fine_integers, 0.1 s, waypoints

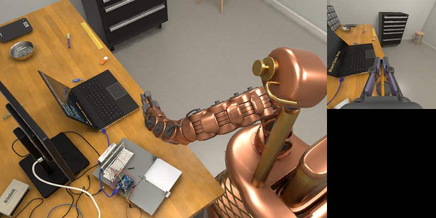R 517 370 239, 94 -22 -28, -21 -98 7, 7. Camera -317 737 1356, 52 -29 -80, -55 -83 -6
51704,37029,23939,23681,-1853,17710,665

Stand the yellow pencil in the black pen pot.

54728,34654,25345,20872,-3363,19918,32
